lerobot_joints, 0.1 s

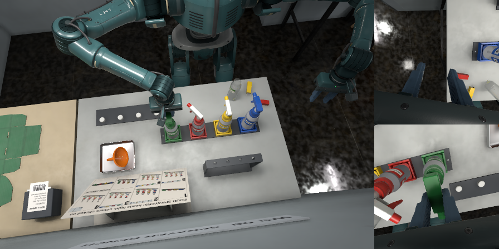R joints 114 49 -120 116 -80 74 61, 405 -209 224, -1 0 -100, -1 -100 0, 21. L joints 105 76 -103 109 -88 83 18, 434 375 254, 14 -4 -99, -26 -97 0, 40. Torso joints 440. Base. Camera 749 -167 1021, -34 3 -94, 13 99 -1
{"right_j1.pos": 114.3, "right_j2.pos": 48.9, "right_j3.pos": -120.3, "right_j4.pos": 115.7, "right_j5.pos": -79.8, "right_j6.pos": 73.6, "right_j7.pos": 61.4, "right_grip.pos": 19, "left_j1.pos": 105.5, "left_j2.pos": 76.0, "left_j3.pos": -103.3, "left_j4.pos": 108.7, "left_j5.pos": -88.4, "left_j6.pos": 82.8, "left_j7.pos": 17.6, "left_grip.pos": 37, "t1.pos": 440.4, "forward.pos": 0.0, "left.pos": 0.0, "turn_left.pos": 0.0}

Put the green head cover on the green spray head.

{"right_j1.pos": 114.2, "right_j2.pos": 49.0, "right_j3.pos": -120.4, "right_j4.pos": 115.8, "right_j5.pos": -80.2, "right_j6.pos": 73.3, "right_j7.pos": 61.5, "right_grip.pos": 0, "left_j1.pos": 105.5, "left_j2.pos": 75.9, "left_j3.pos": -103.3, "left_j4.pos": 108.6, "left_j5.pos": -88.4, "left_j6.pos": 82.8, "left_j7.pos": 17.6, "left_grip.pos": 37, "t1.pos": 440.3, "forward.pos": -0.1, "left.pos": -0.3, "turn_left.pos": 0.0}
